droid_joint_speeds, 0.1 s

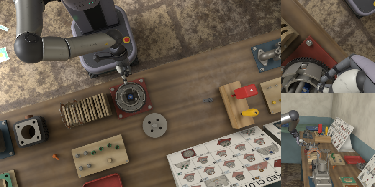R joints 118 9 59 121 -117 -65 -53, 454 62 86, 96 -3 -27, -27 12 -96, 0, tips 12 31 104, 14 47 105, 5 36 55, -8 35 49. Torso joints 698. Base. Camera 630 71 1122, -11 3 -99, 30 96 0

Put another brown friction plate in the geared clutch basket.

[0.04, 0.01, 0.10, 0.15, 0.10, -0.11, 0.09, 1.00, -0.001, -0.020, 0.000, -0.005, 0.027, 0.002, 0.000, 0.000, 0.010, 0.000, 0.003, 0.018, -0.007, 0.000, 0.000, 0.00]
